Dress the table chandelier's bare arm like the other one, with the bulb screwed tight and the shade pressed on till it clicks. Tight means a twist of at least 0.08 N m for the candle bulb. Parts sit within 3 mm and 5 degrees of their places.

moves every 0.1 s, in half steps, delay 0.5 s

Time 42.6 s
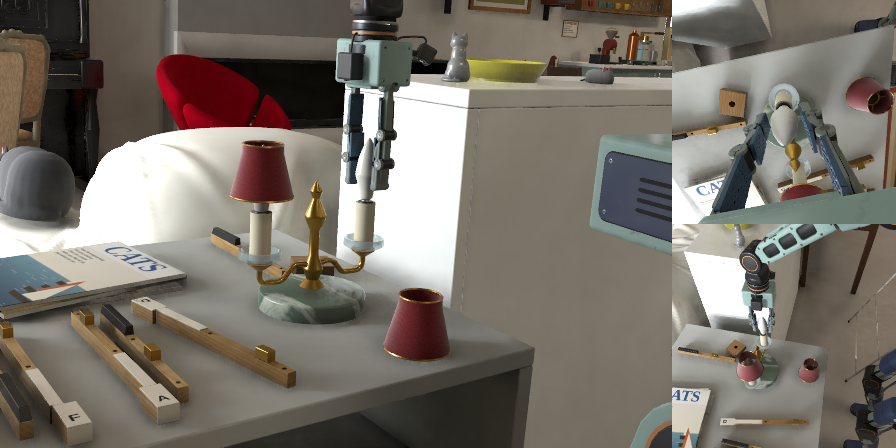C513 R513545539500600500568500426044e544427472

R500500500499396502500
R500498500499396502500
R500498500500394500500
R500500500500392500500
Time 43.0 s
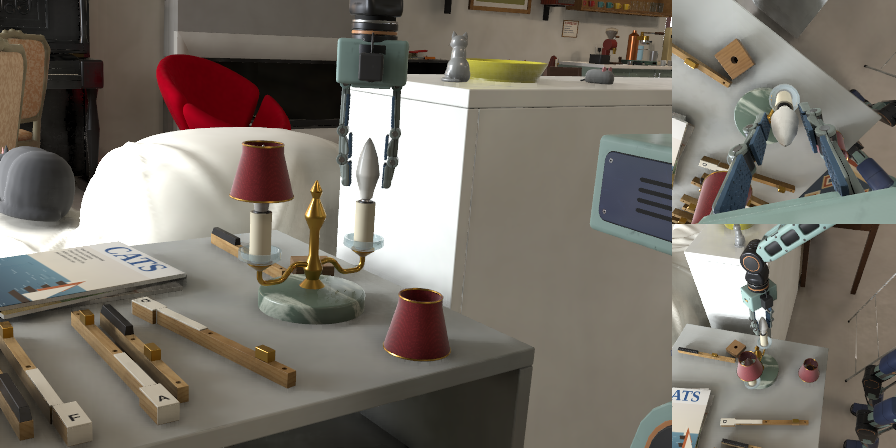C513 R513545539501600500600499499044e550426476

R500500500499396502500
R500500500499396502500
R502500501500394500500
R500500500500394500500
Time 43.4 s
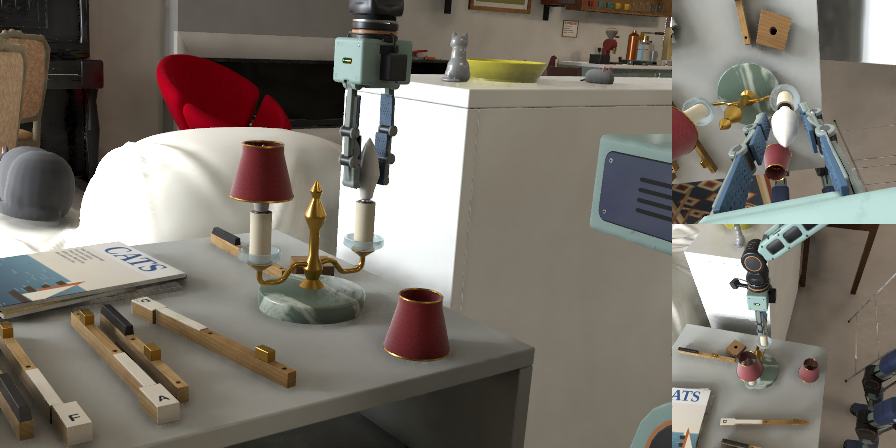C513 R513545539500600500569500572044e556425480

R500500500500394500500
R500500500499392502500
R500500500499392502500
R499500502500394500500
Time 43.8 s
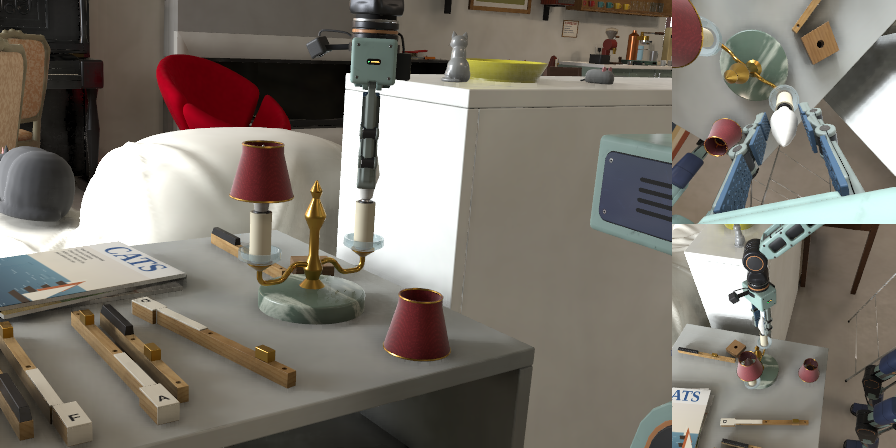C513 R513545538500600500495500600044e562426484

R498500499500394500500
R500500500500402500500
R502500501499440502500
R500500500499480502500
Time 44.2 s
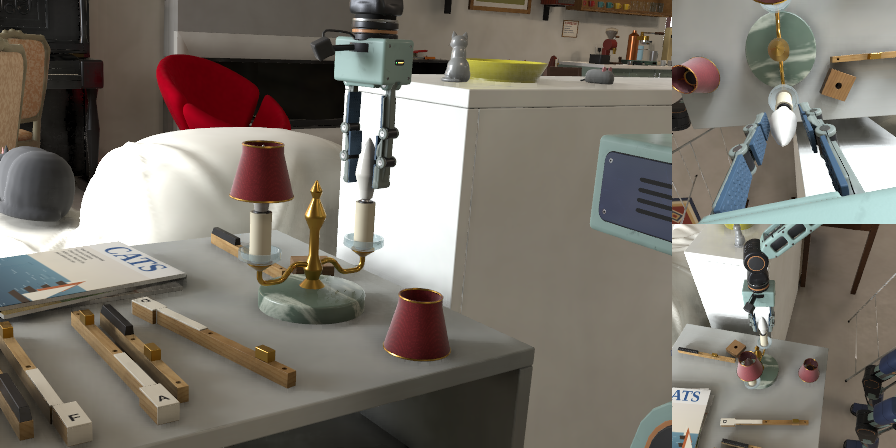C513 R513545539500600500424500565044e568428489

R498500499500498500500
R498500499500502500488
hold
R502500501500500500500
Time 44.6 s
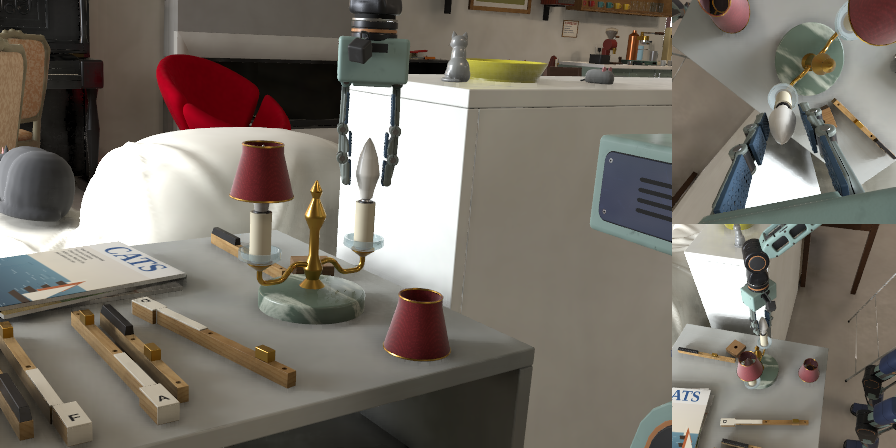C513 R513545539500600500400500496044e573431492

hold
R498500499500508500500
R498500499500546500500
R498500499500586500500
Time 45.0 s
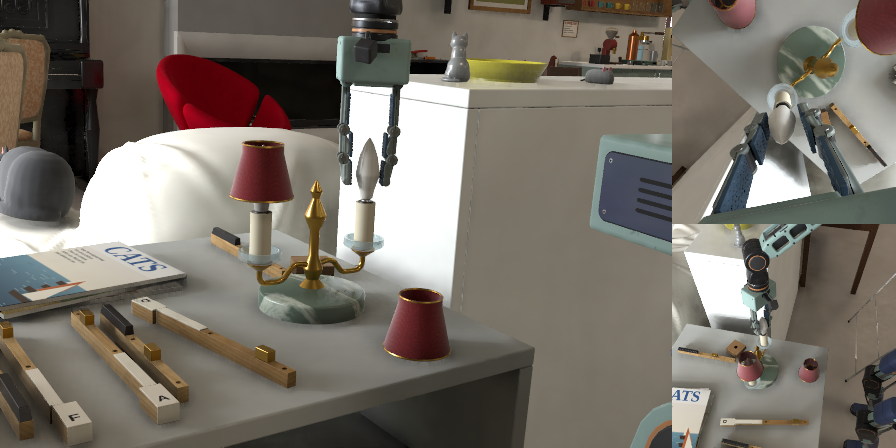C513 R513545539500600500400500493037e574431493

R496502499500604500500
R496502499501606498500
R496502499501606498500
R496502499500608500500
